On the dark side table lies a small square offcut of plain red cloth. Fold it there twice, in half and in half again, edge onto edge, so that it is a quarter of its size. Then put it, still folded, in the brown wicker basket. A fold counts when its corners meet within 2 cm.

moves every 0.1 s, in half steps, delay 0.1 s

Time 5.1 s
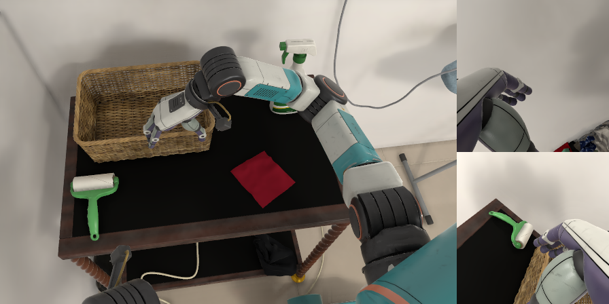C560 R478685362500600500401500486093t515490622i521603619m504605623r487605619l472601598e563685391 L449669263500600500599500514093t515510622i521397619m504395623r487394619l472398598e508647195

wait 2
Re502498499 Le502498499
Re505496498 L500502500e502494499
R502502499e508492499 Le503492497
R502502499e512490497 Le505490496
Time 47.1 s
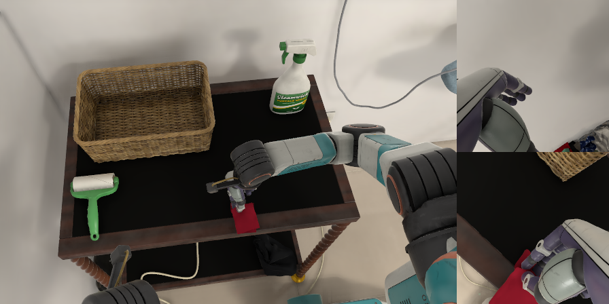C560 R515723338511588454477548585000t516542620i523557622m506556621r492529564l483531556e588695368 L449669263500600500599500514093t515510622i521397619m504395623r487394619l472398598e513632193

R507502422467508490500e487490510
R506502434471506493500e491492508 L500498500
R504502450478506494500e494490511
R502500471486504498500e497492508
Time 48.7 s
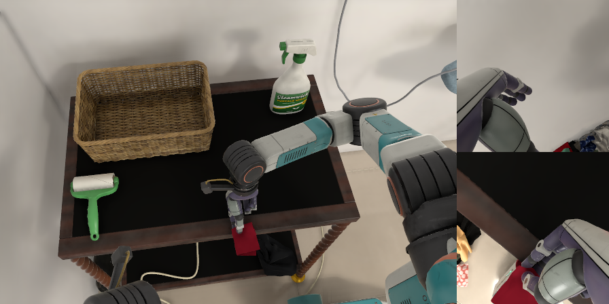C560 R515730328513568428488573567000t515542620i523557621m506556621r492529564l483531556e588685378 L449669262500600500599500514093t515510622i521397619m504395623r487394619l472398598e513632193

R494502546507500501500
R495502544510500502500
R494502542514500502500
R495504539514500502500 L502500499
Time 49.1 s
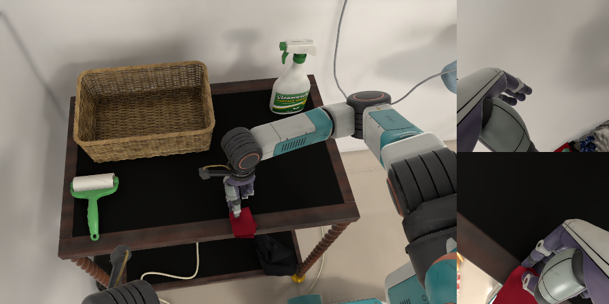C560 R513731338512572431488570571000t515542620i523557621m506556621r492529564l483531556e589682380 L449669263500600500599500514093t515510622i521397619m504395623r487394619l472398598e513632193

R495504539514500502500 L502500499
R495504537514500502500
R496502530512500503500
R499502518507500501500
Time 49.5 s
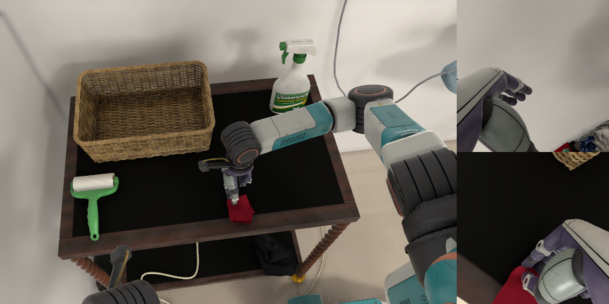C560 R512732347511579440486561578000t515542620i523557621m506556621r492529564l483531556e590679382 L449669263500600500599500514093t515510622i521397619m504395623r487394619l472398598e513632193

hold
hold
hold
hold
R499496507524500505500m500498500
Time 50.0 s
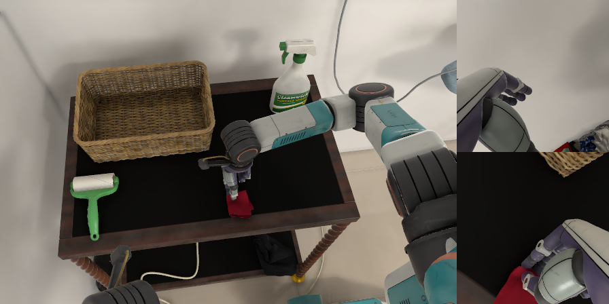C560 R512732350510581442486559580000t515542620i523557621m506556621r492529564l483531556e590678382 L449669262500600500599500514093t515510622i521397619m504395623r487394619l472398598e513632193

R499496513547500508500t500499500i500501500m500501500r499500502l501500502
R499496513554500509500t500492501i500506501m500506501r499501506l500500505
R499498513552500510500t500487502i500509501m500510501r499502513l500501510
R500496509548500510500t500488502i500508501
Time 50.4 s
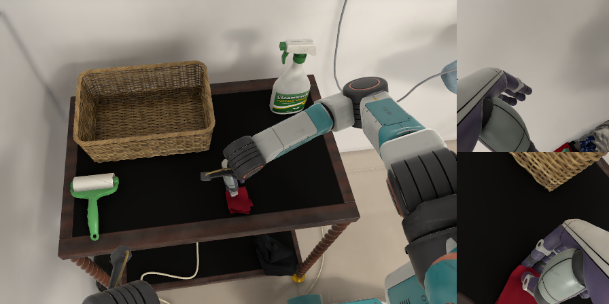C560 R511732353506594467484534593003t515540620i523559622m506558622r492529566l483531558e586676384 L449669262500600500599500514093t515510622i521397619m504395623r487394619l472398598e513632193

R501496502541500508500r500502506
R499496498533500505500r500501503l500501506
R501498497528500503500
R502498499516500502500l500501502
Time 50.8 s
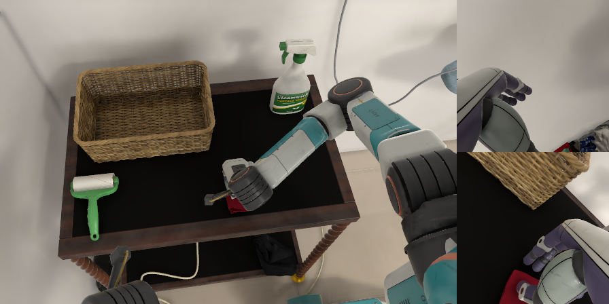C560 R511732355500600498482502598023t515529622i523567623m506567623r491531577l483532567e579678383 L449669262500600500599500514093t515510622i521397619m504395623r487394619l472398598e513632193

Rl500501501
R499500498500500500500
Rl500500501
hold
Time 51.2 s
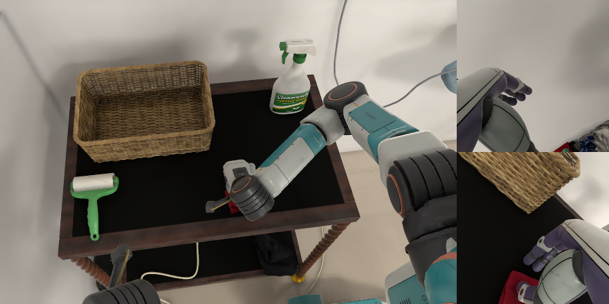C560 R511732355499600505483494598023t515528622i523567623m506567623r491531579l482533570e578679382 L449669263500600500599500514093t515510622i521397619m504395623r487394619l472398598e513632193

hold
R503500501505500502500
R504502500510500502500
R505504502507500501500
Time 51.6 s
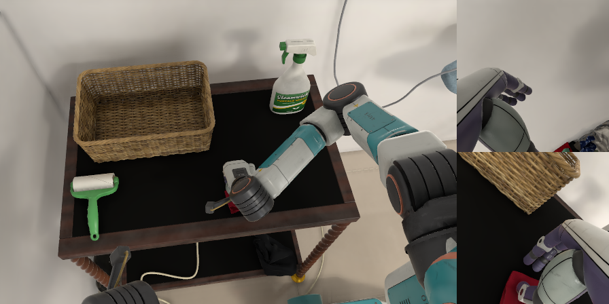C560 R511732355499600507483493598023t515528622i523567623m506567623r491531579l482532570e577680382 L449669262500600500599500514093t515510622i521397619m504395623r487394619l472398598e513633193

R503506503
R502506504
R501504502
hold
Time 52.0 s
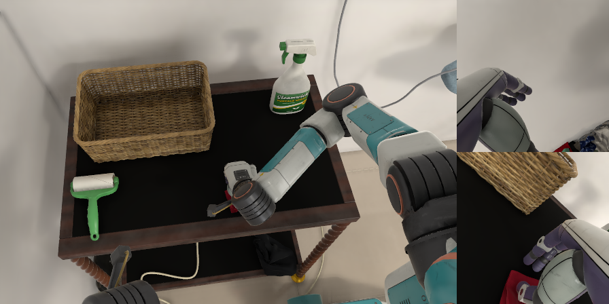C560 R511733356498599510483490598023t515528622i523567623m506567623r491531579l482532570e577680381 L449669262500600500599500514093t515510622i521397619m504395623r487394619l472398598e513633193

Rt499499500
R500488500e493490505
R502470499e488478512
R501462497496498500500e492472517
R504464494488498497500
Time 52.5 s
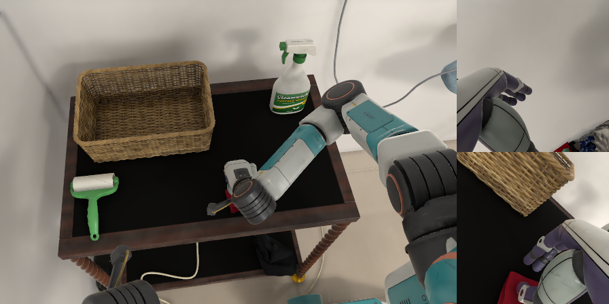C560 R511730356498599510483490598024t515528622i523567623m506567623r491531579l482532570e576678383 L449669263500600500599500514093t515510622i521397619m504395623r487394619l472398598e513632193

R507474490475494493500e510462522
R508484488466492491500e510438533
R510490483458492490500e519442529
R509492481457492491500
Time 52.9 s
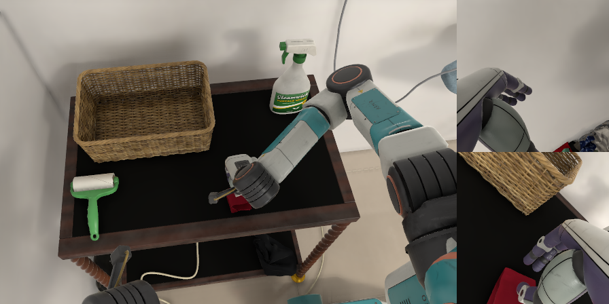C560 R512724354501600496479504598024t515528622i523567623m506567623r491531579l482532570e577668388 L449669263500600500599500514093t515510622i521397619m504395623r487394619l472398598e513632193

R508492483464492492500
R506494489473494494500
R504496494486496498500
hold
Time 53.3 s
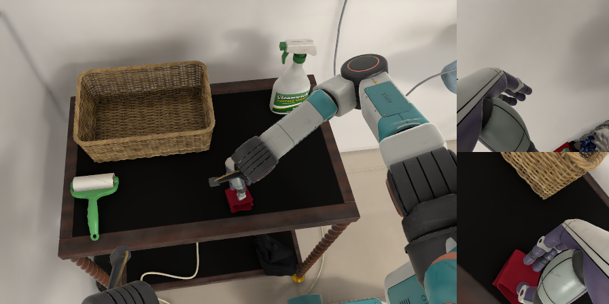C560 R514723349510594466474535590024t515528622i523567623m506567623r491531579l482532570e584665390 L449669262500600500599500515093t515510622i521397619m504395623r487394619l472398598e513632193

hold
R498502501510504502500t500498500i500503500m500503500
R496500502521506504500t500495500i500506500m500506500
R492498501528508505500t500494500i500506500m500506500
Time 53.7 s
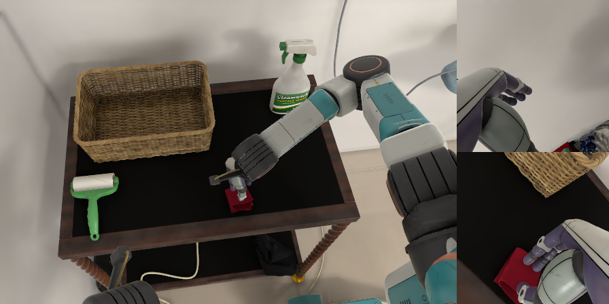C560 R515723348509594467475534591025t515527622i523567623m506567623r491531579l482532570e584665390 L449669262500600500599500514093t515510622i521397619m504395623r487394619l472398598e513632193

R491500500531508506500
R493500499530508509500
R493502499530508509500
R493508499522506506500
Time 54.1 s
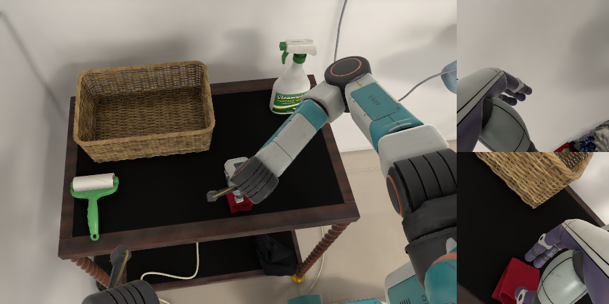C560 R512723349503599489479512597036t514522622i523573623m506573623r491531579l482532570e574667388 L449669263500600500599500514093t515510622i521397619m504395623r487394619l472398598e513632193

R496516500512502503500
R499522498507500501500
R501526497e497512493
R500526496
